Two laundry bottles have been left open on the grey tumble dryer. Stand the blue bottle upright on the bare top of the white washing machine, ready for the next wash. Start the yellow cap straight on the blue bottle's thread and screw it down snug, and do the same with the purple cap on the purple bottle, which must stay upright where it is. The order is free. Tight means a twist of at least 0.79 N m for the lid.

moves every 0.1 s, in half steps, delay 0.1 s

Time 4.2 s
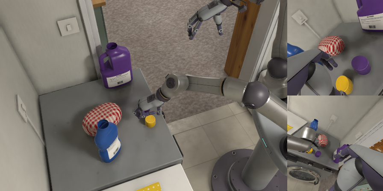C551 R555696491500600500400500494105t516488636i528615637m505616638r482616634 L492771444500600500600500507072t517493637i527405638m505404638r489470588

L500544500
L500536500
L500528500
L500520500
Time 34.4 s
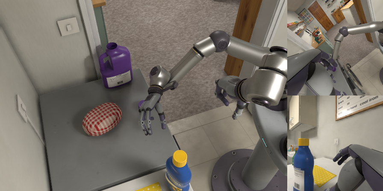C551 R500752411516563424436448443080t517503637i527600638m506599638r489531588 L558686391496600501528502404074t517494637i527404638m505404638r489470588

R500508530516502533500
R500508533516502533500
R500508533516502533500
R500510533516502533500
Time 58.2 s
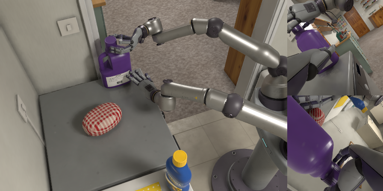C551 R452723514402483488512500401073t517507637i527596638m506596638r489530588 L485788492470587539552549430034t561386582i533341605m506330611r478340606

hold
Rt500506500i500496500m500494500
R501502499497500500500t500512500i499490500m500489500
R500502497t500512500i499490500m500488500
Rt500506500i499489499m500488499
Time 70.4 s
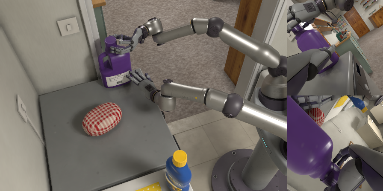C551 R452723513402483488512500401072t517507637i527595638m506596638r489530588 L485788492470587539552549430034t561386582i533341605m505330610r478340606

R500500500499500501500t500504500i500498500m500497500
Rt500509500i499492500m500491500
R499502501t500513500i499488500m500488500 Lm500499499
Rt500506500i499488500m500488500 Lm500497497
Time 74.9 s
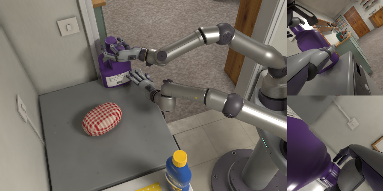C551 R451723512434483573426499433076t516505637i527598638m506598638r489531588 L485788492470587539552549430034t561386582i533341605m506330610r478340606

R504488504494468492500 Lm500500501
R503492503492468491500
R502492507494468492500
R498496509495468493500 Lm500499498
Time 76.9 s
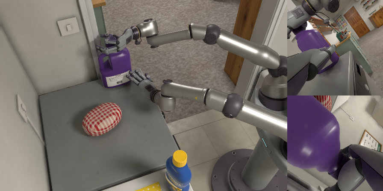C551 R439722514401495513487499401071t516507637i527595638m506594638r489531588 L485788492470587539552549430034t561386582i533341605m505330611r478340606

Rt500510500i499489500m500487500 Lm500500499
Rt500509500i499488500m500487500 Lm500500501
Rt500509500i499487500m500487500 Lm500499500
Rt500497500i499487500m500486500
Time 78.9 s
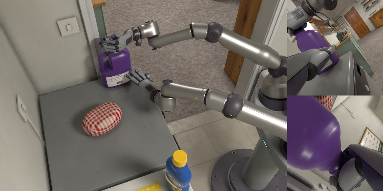C551 R439722515402494519481497402002t515535633i523559634m506549630r489527572 L485788493469587540552550430033t561386582i533341605m506332612r478340606

R497546503504520498500 L499504504
R500546503504520498500 L500504506m500496496
R501546501504520498500 L500504506
R499546501507520498500 L500504506m500495495
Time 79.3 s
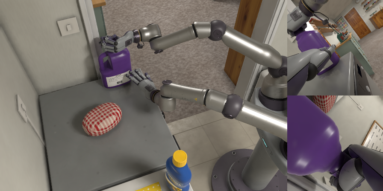C551 R439722517406494533467496406002t514536633i523559634m505549630r489528571 L485788493468586540551551431032t561386582i533341605m505333614r478340606

R501546499507520498500 L500506506m500495493
R501546499506522500500 L502504507m500495494
R503546497506522500500 L502504507m500494492
R501546496507522498500 L502504507m500494493
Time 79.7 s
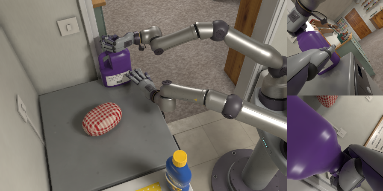C551 R439722520411495545455496411002t513536633i523559634m505549630r489528571 L484788494468585541551552431032t561386582i533341605m505334615r478340606

R501546493505520497500 L502504507m500493492
R502546491504516498500
R502546489506512500500 L502504507m500492491
R501546487 Lm500491488
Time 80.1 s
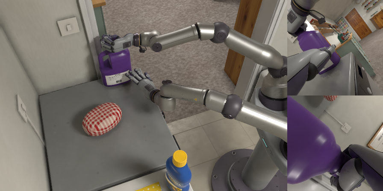C551 R440722521417495555445497417001t513536633i523559634m505549630r489528571 L484788494468585541551552432032t561386582i533341605m505334615r478340606

hold
Lm500490487
R499546486506504500500 Lm500490486
Lm500490485
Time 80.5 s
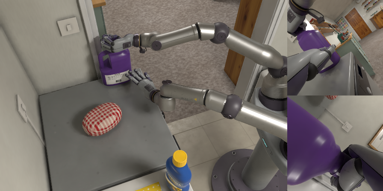C551 R440722521418495557443497418001t512536633i523559634m505549630r489528571 L484788494468585541551552432033t561386582i533341605m506333614r478340606

Lm500491488
R501546487 Lm500491487
R499546489506508500500 Lm500491487
R501546490506512500500
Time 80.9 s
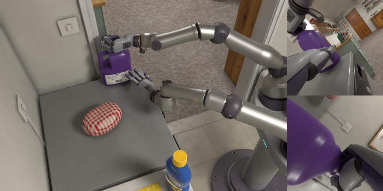C551 R440722521419495558442497418001t512536633i523559634m506549630r489528571 L484788494468586541551552432033t561386582i533341605m506332613r478340606

R501546487506514500500 Lm500490486
R501546487506514500500
R499546486507514498500 Lm500490486
R498546487507514498500 Lm500490485
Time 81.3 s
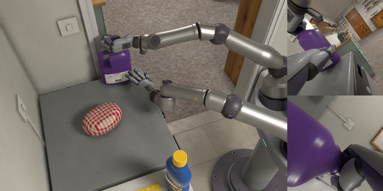C551 R441722522423495563437496423001t512536633i523559634m505549630r489528571 L484789494469586541552551432033t561386582i533341605m506331613r478340606

Lm500490485
Lm500490484
Lm500490484
Lm500490484
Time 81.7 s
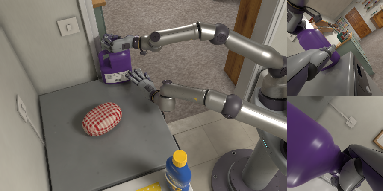C551 R442722523426495567433497426001t511536633i523559634m505549630r489528571 L484789494469586540552551431034t561386582i533341605m506331612r478340606

Lm500490483
R493542483506498500500 L504496504
R492538482506490500500 L506494500m500490483
R492530482506486500500 L505494497m500491485
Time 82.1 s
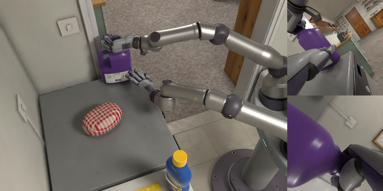C551 R442722523425496566434497425001t511536633i523559634m506549630r489528571 L484789494469586540552551431035t561386582i533341605m506329609r478340606

R492522482506486500500 L505498494m500496491
R494512486507488501500 L507502490m500498494
R495504490506488503500 L505502488m500507512
R497494492506488503500 L504502490m500510516
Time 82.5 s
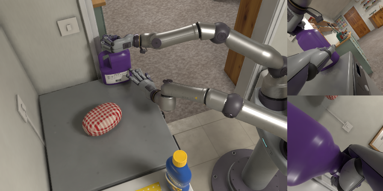C551 R441722521419496558442498418001t512536633i523559634m506549630r489528571 L486788492470587539552549430039t561386582i533341605m506320594r478340606

R497486492503486503500 L502502491m500509514
R498480496500486503500
R499476499500484503500t504527489r500500499
R500472497500484503500
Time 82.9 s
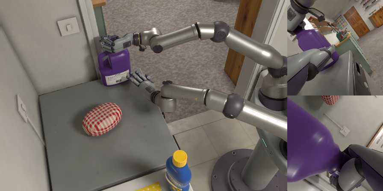C551 R439721519413495549451500413001t516536633i523559634m505548630r489528571 L486788491470587539552549430034t561386582i533341605m506330610r478340606

R503474497499486501500t500526490
R503482497500490500500
R501486499500494500500
R501494499t499525491
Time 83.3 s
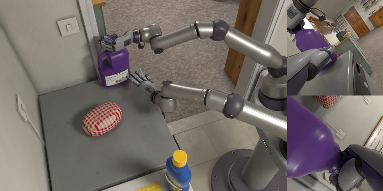C551 R439719518409494541459499409000t517537632i523560634m506548630r489528571 L486789491470587539552549430034t561386582i533341605m505330610r478340606

R503500500
R504506498
R503502500
hold
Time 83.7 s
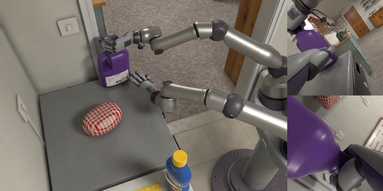C551 R439721518408492539461499408000t516537632i523560634m506548630r489528571 L486789491470587539552549430034t561386582i533341605m506330610r478340606

R501498499t499525490
hold
hold
R503500500498502496500
R503504500500504497500t499524491i499486495
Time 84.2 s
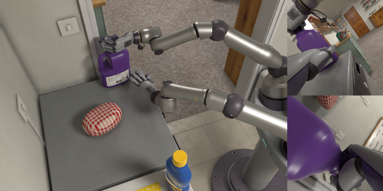C551 R439721517408492539461499408000t515538632i523560634m506548630r489528571 L486789491470587539552549430034t561386582i533341605m506330610r478340606

R503506500501504496500
R501512501501504496500
R499518501 L499500501
R497528500 L497500506
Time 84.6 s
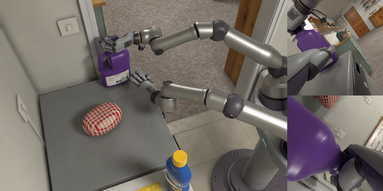C551 R439721518410493542458498409000t514537632i523560634m506548630r489528571 L486788491470587539552549430034t561386582i533341605m506330610r478340606

R496536502 L498500509
R496546502 L498498509
R494552500 L496500507
R496558499t508526490m500497498 L497500506
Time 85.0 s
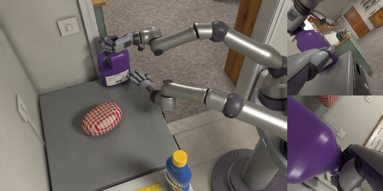C551 R439722518410493543458497409000t512537632i523560634m505549630r489528571 L486788492470587539552549430034t561386582i533341605m505330610r478340606

hold
L499500501
hold
hold
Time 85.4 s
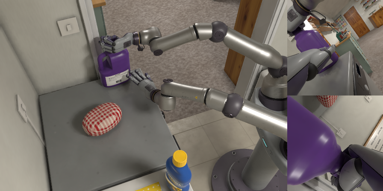C551 R438722518410494543457496410000t512537632i523560634m506549630r489528571 L485788493470587539552549430034t561386582i533341605m506330610r478340606

hold
R494562497 L496502504
R491566498 L493502507
R490570499 L493502507
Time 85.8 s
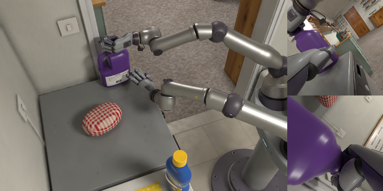C551 R438722518410494543457496410000t512537632i523560634m505549630r489528571 L485788493470587539552549430034t561386582i533341605m506330610r478340606

R491574498 L493502505
R490576496 L495502506
R491578495
R491578495 L496502504
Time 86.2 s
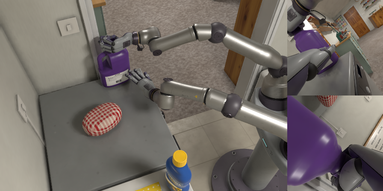C551 R438722519410494543457496410000t512537632i523559634m506548630r489528571 L484788495470587539552549430034t561386582i533341605m505330610r478340606

hold
hold
hold
hold
R497496500500500500500
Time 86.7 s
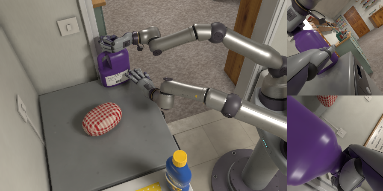C551 R438722519410495543458496410000t511537632i523559634m506548630r489528571 L484788495470587539552549430034t561386582i533341605m506330610r478340606

hold
Lm500501501
Lm500500501
hold
